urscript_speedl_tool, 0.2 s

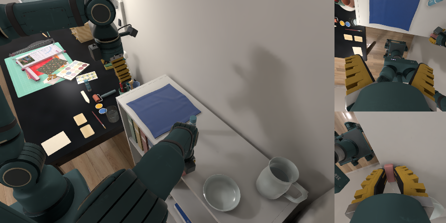R 38 673 341, 0 100 0, 90 0 43, 17. L -169 397 533, 0 100 0, 60 0 -80, 87. Camera 689, -1 74 67, 100 2 0

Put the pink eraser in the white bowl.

speedl(in_tool([-0.042, 0.025, -0.124, 0.00, 0.00, 0.00]), a=5) # right
rq_move(221) # right
speedl(in_tool([0.000, 0.000, 0.000, 0.00, 0.00, 0.00]), a=5) # left
rq_move(1) # left
